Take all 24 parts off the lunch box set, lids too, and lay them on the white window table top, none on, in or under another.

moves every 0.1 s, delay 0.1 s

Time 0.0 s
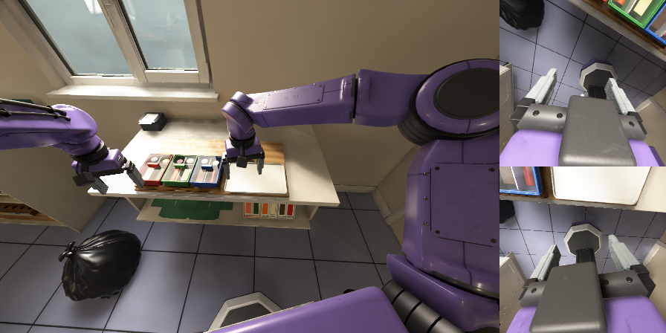C547 R497607340500600500598500521094e568529302 L404608326500600500598500521094e434514258

hold
B501500503
B502500511
B504500523
B507500536
R498500500 L498501499 B510500547
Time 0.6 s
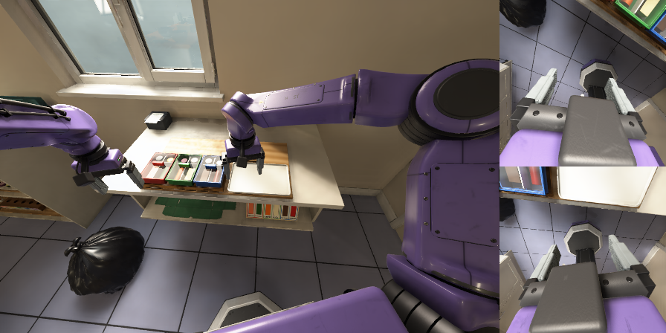C547 R497607340500600500598500521094e568529302 L404607326500600500598500521094e433514258

B511501557
R498500500 B513501565
L499500499 B514501572
L499499499 B516501577
R499500500 B516501582
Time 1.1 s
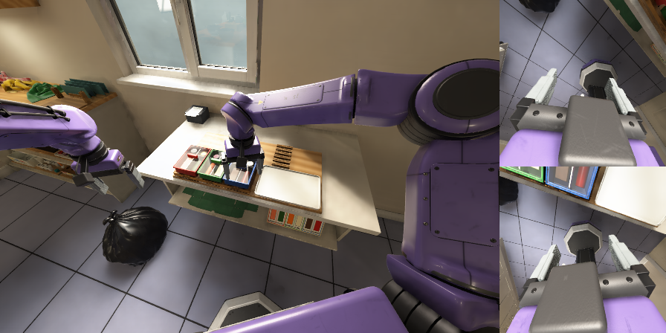C547 R496607340500600500598500521094e568529302 L404608326500600500598500521094e433514258

L499500499 B517501584
L499500499 B517501585
B517501583
B516501580
B515501575
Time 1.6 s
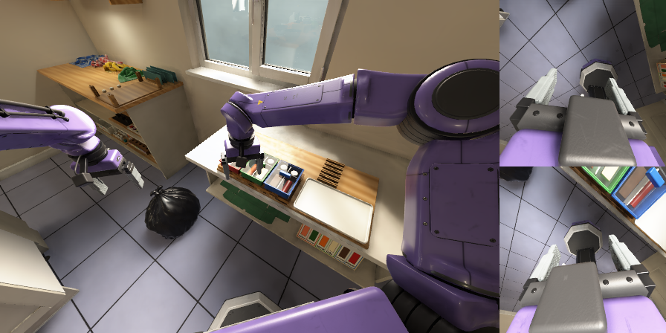C547 R496607340500600500598500521094e570529299 L404608326500600500598500521094e435513259

B514501569
B512501560
B510501551
L501499500 B508501540
L502499500 B506501529
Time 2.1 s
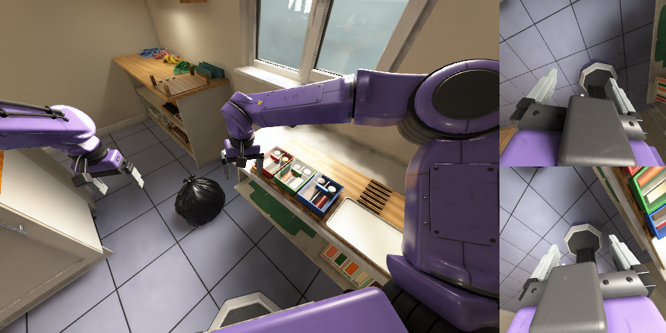C547 R496607340500600500598500521094e569529301 L404608326500600500598500521094e434513258

L502499501 B503500517
R503500500 L503500501 B503500506
B509500500
B520500499
L500501503 B533500500
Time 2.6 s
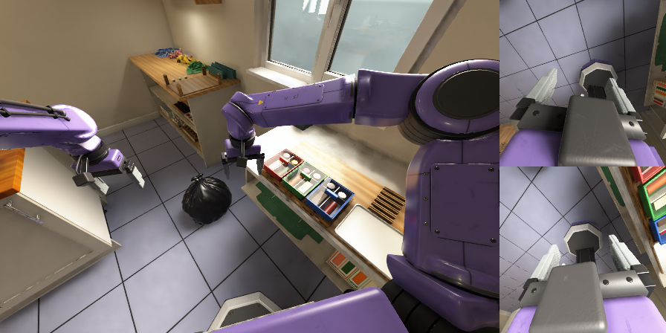C547 R497606340500600501598500521094e568529304 L404607327500600501598500521094e433514259

B545500500
B554500500
B561500500
B567500500
B570500501
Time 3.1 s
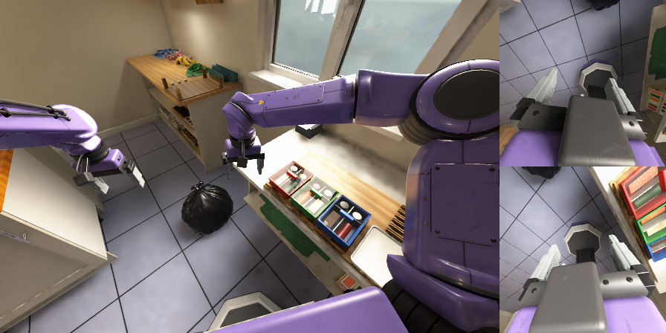C547 R497607340500600500598500521094e568529302 L404607326500600500598500521094e434514258

B570500501
R499500501 B567500501
B562500501
B555500501
B546500501
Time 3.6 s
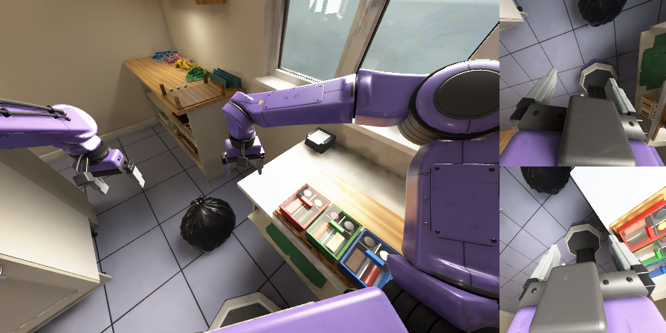C547 R497607340500600500598500521094e569529299 L404608326500600500598500521094e434514255

B536500501
B524500500
B511500500
B503500496
B501500489
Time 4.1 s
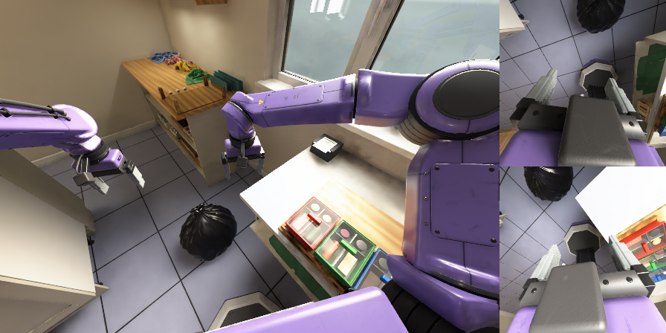C547 R497607340500600500598500521094e568529302 L404608326500600500598500521094e434514258

B503500478
R501501502 B504500468
B506500459
R502501501 L502500502 B507500450
L502499500 B509500442
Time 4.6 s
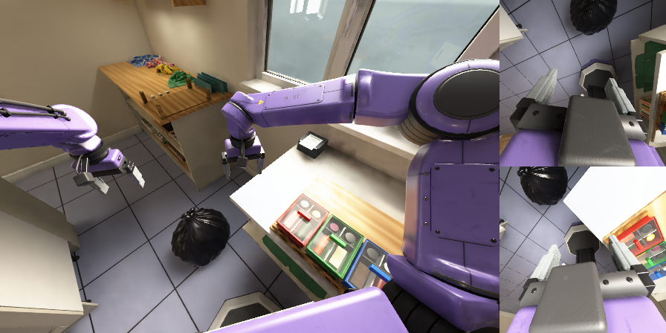C547 R497607340500600500598500521094e569529302 L404608326500600500598500521094e434514257

B510500434
B511500428
R501500501 B511499423
R501500501 L501500501 B512499419
B513499416
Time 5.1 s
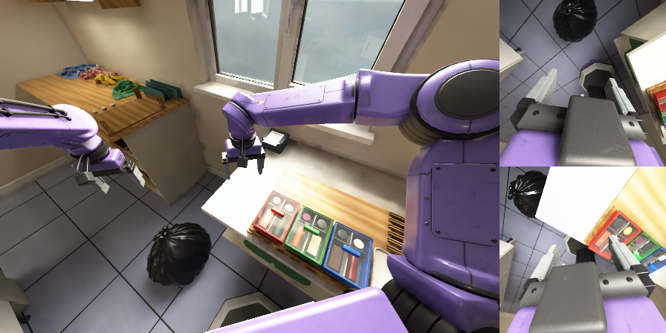C547 R497607340500600500598500521094e569529302 L405608326500600500598500521094e434514258

B513499413
R501500500 B513499412
B513499412
B513499413
B513499415
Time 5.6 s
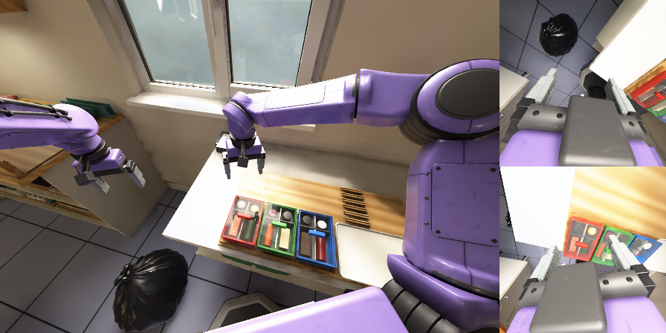C547 R497607340500600500598500521094e566529303 L405608326500600500598500521094e433514255

B513499419
B512499424
B510499430
B509500437
B508500445
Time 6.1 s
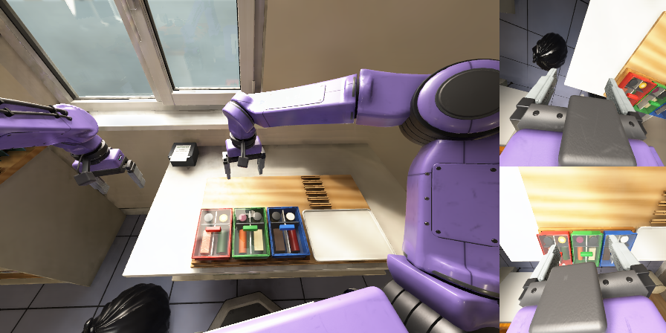C547 R497607340500600500598500521094e569529302 L405608326500600500598500521094e434514258

R499500499 B508500452
L499500499 B506500460
R498500500 B505500470
B503500480
L498499498 B502500491
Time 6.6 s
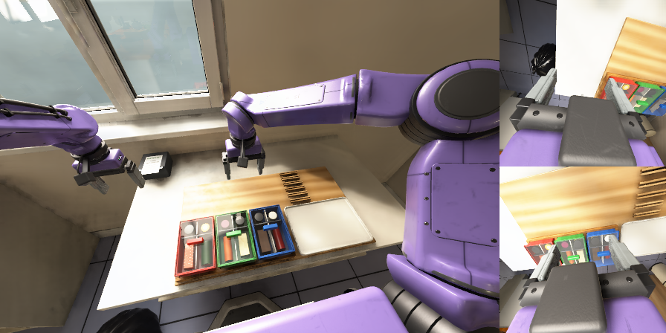C547 R497607340500600500598500521094e568529302 L404607326500600500598500521094e434514258

L498500498
hold
R499500499
hold
R500500500
